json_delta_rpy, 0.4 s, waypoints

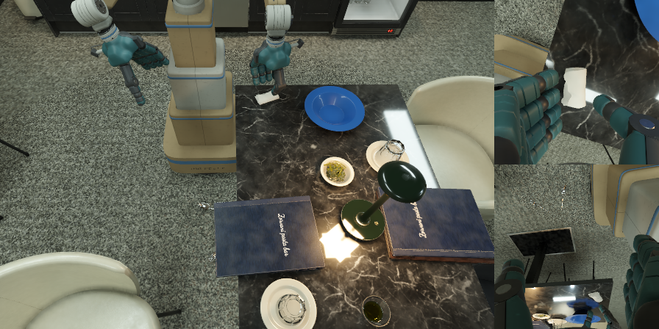R 348 -133 882, 5 37 -93, -99 15 0, 156, tips 0 -96 181, 43 93 184, 14 93 184, -14 93 184, -43 93 184. L 309 316 823, 1 1 -100, 92 39 1, 50, tips 0 39 180, 43 -36 184, 14 -36 184, -14 -36 184, -43 -36 184. Camera 1158 179 1630, -51 4 -86, 3 100 2

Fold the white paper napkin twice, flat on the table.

{"right": {"position": {"x": 0.0, "y": -0.1, "z": 0.0}, "thumb": {"thumb_x": 0.0, "thumb_y": 0.1, "thumb_z": 0.0}, "index": {"index_x": 0.0, "index_y": -0.1, "index_z": 0.0}, "middle": {"middle_x": 0.0, "middle_y": -0.1, "middle_z": 0.0}, "ring": {"ring_x": 0.0, "ring_y": -0.1, "ring_z": 0.0}, "little": {"little_x": 0.0, "little_y": -0.1, "little_z": 0.0}}, "left": {"position": {"x": -7.2, "y": -5.0, "z": 4.5}, "rotation": {"roll": -0.6, "pitch": 1.1, "yaw": 0.0}, "grip": 0.31, "thumb": {"thumb_x": 0.0, "thumb_y": -0.5, "thumb_z": 0.0}, "index": {"index_x": 0.0, "index_y": 0.1, "index_z": -0.2}, "middle": {"middle_x": 0.0, "middle_y": 0.8, "middle_z": 0.1}, "ring": {"ring_x": 0.0, "ring_y": 0.8, "ring_z": 0.1}, "little": {"little_x": 0.0, "little_y": -0.1, "little_z": -0.3}}}
